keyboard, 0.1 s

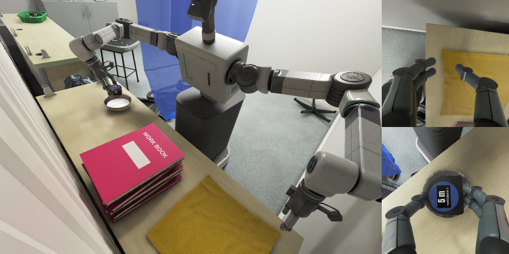R -363 517 838, 45 89 6, 15 -1 -99, 61, tips 0 -40 145, 12 37 146, -12 37 146. L 362 533 199, 4 99 -10, -67 -5 -74, 36, tips 0 27 146, 12 -26 146, -12 -26 147. Camera 633, 8 67 74, 99 -11 0

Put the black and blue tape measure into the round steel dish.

R> d1 f11 s1 x15 L> x1
